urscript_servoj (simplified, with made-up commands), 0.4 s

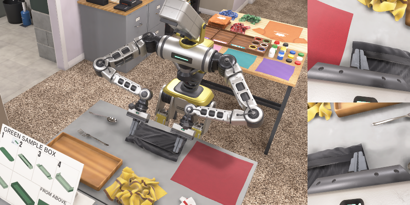R joints 69 35 -104 123 -156 83 -84, 414 -97 858, 60 -1 -80, 4 -100 4, 2. L joints 59 49 -95 129 18 -79 93, 401 151 857, 60 -1 -80, 4 -100 5, 2. Torso joints 432. Base. Camera 1433 566 1952, -71 -38 -59, -50 86 5
right: servoj([1.2012, 0.6125, -1.8067, 2.1447, -2.7247, 1.4504, -1.4713])
right: rq_move(250)
left: servoj([1.0233, 0.8548, -1.6524, 2.2599, 0.3222, -1.3837, 1.6314])
left: rq_move(251)
set_torso([0.432])
set_base([0.000, 0.000, 0.0000])

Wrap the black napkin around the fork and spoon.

right: servoj([1.1842, 0.6089, -1.8237, 2.1411, -2.7632, 1.4526, -1.4571])
right: rq_move(255)
left: servoj([0.9991, 0.8513, -1.6656, 2.2518, 0.2743, -1.3809, 1.6482])
left: rq_move(255)
set_base([0.000, 0.000, 0.0001])
